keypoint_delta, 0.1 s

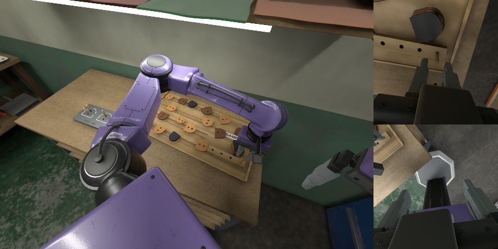R 254 269 51, 0 100 0, 64 0 -77, 94. L 213 503 267, -1 100 0, 88 1 -47, 28. Base. Head 50 51. Camera 597, 0 78 63, 100 0 0

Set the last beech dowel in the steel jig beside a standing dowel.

R500500500 L502500500501500499501501499 B500500500
